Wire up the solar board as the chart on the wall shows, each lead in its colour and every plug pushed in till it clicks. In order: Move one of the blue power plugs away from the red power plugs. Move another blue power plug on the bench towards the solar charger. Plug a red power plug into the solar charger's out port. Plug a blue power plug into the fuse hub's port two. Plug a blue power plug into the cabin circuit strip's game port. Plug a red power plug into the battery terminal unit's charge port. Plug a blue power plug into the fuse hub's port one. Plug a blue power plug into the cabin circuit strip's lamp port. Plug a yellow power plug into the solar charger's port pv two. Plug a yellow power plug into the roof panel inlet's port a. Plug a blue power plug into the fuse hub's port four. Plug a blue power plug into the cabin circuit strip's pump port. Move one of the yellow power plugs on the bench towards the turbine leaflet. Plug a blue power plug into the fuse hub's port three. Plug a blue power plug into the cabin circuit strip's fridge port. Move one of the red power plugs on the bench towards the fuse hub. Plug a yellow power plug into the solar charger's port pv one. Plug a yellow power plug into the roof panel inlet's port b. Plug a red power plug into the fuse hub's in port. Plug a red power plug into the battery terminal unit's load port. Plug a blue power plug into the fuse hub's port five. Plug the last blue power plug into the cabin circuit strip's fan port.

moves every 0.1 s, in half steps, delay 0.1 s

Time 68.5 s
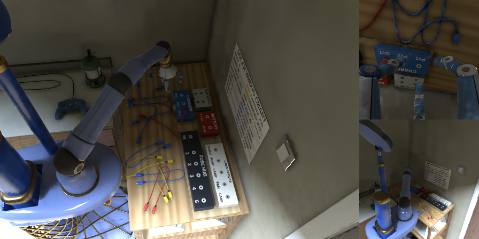C556 R501798505518598500507499600065t500459647i535520646m465520646e453718435

R483508522495438486500
R486508522494438485500
R485508520493440483500
R483508522493440483500
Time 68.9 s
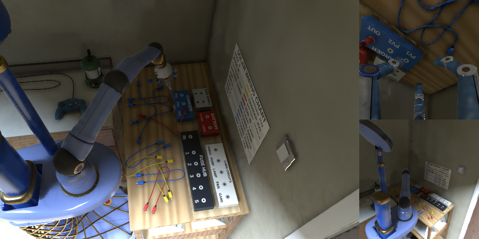C556 R498800510528596506461505592065t500459647i535520646m465520646e450715435

R483510522493440480500
R483510522492442479500
R483510522488444476500
R483512522487444475500
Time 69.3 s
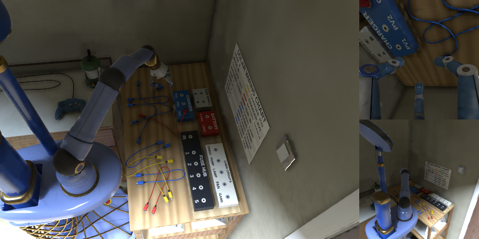C556 R495802514536592514430517569065t500459647i535520646m465520646e448713435

R483514522487444475500
R482512523486444473500
R483514524484446470500
R483518524484448470500
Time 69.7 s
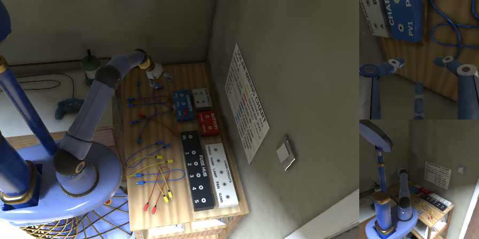C556 R491805520548585523413542527065t500459647i535520646m465520646e442713438

R482522523482448468500
R483524522481450467500
R485532520479452466500
R487542516477454465500
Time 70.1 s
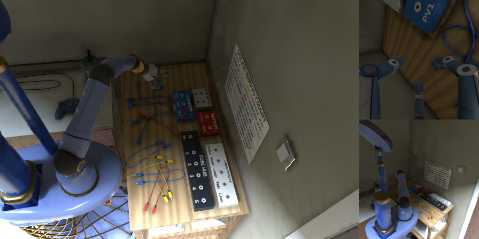C556 R488810525556577530421561491065t500459647i535520646m465520646e437714441

R490546510480460468500
R492544506486476480500
R497536502494490492500
R501518502
